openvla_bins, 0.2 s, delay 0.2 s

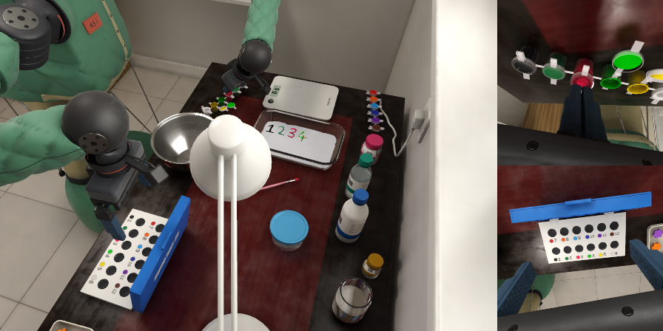R -211 74 686, 1 64 77, -21 75 -63, 110. L -66 -246 1199, -41 23 88, -69 56 -46, 1. Camera 804, -1 -64 -76

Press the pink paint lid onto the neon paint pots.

128 128 128 128 128 128 255 128 130 129 128 128 128 13
